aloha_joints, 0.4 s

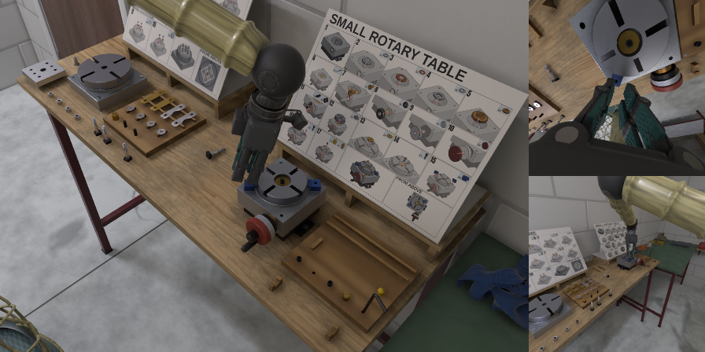R joints 113 -16 -63 100 -117 80 -23, 661 -490 993, -16 19 -97, -76 -65 0, 18. Torso joints 655. Base. Camera 181 -946 1650, 53 45 -71, 65 -76 0
[1.979, -0.277, -1.095, 1.740, -2.034, 1.404, -0.407, 0.16, 0.655, 0.000, 0.000, 0.000]

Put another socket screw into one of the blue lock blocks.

[1.986, -0.226, -1.130, 1.757, -2.016, 1.327, -0.484, 0.16, 0.655, 0.000, 0.000, 0.000]
